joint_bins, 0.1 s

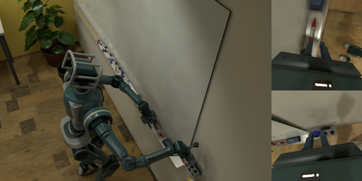R joints 31 68 0 76 69 -81 -14, 506 -604 1003, 56 0 -83, 0 -100 1, 23. L joints 69 -9 -89 68 -123 66 -12, 472 -188 827, 27 -30 -92, -96 0 -28, 25. Torso joints 375. Base. Camera -232 -1250 2519, 32 62 -72, 90 -44 2

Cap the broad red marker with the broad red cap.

128 128 128 128 128 128 128 0 128 127 127 125 127 126 127 59 128 128 128 128
